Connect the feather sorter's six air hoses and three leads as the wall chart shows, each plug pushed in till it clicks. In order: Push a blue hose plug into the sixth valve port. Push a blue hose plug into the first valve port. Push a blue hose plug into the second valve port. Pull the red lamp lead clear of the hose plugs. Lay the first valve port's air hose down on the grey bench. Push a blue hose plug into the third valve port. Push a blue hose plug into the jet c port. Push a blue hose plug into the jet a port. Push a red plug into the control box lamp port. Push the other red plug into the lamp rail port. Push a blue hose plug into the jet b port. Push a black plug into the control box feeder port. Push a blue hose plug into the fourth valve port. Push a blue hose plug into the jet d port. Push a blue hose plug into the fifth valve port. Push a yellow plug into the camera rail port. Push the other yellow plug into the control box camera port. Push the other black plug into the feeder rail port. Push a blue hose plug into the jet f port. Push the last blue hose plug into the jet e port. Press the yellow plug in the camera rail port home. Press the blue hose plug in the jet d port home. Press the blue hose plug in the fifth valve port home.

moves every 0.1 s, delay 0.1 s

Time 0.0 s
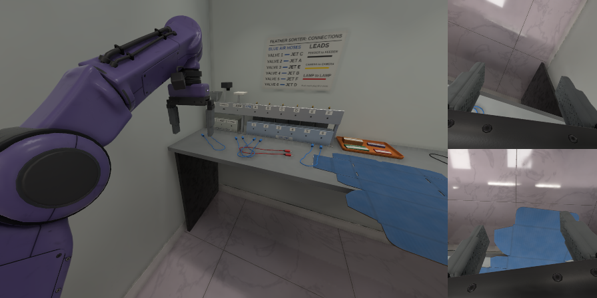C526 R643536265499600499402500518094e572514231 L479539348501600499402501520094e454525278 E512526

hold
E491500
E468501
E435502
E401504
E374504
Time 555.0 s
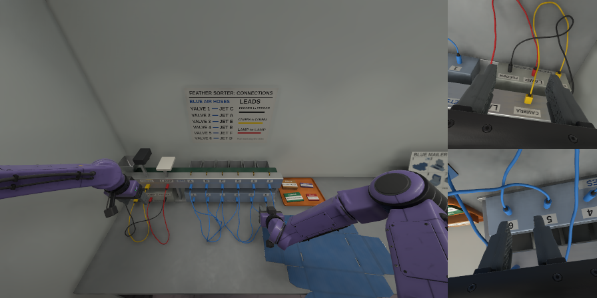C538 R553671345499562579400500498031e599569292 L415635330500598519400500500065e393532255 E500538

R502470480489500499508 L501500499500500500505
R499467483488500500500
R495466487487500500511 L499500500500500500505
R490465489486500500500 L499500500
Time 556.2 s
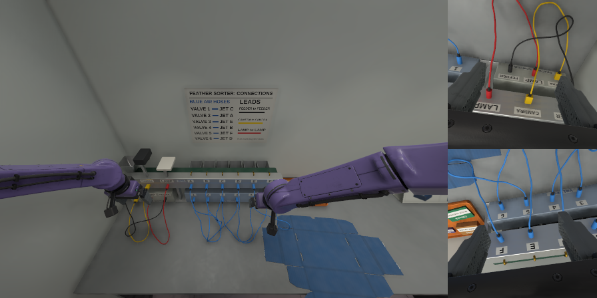C538 R541637330499591542400500498090e590528275 L415635330500598519400500500092e393532255 E500538

R488488496494500501500
R493494499496500501500
hold
hold
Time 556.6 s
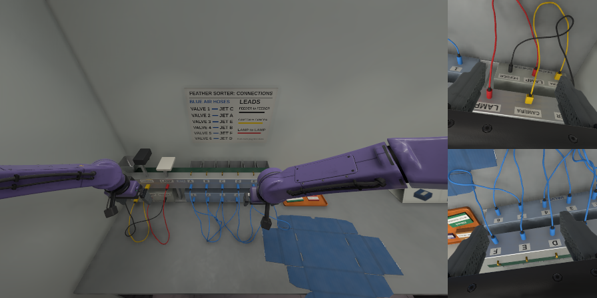C538 R536632328499594534400500498094e590527274 L415635330500598519400500500092e393532255 E500538

R500500500
hold
hold
hold
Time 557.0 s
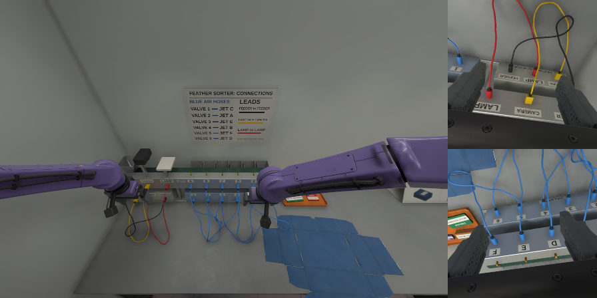C538 R536632328499594533400499498094e590527274 L415635330500598519400500500092e393532255 E500538

hold
hold
hold
hold
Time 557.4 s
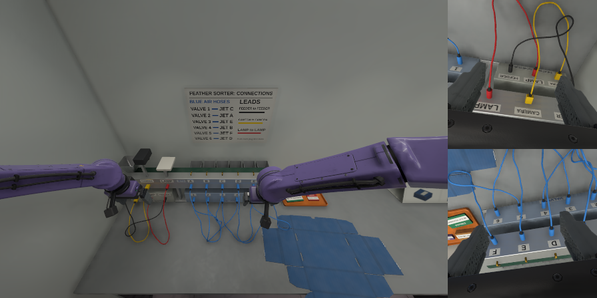C538 R536632328499594533400499498094e590527274 L415635330500598519400500500092e393532255 E500538

done
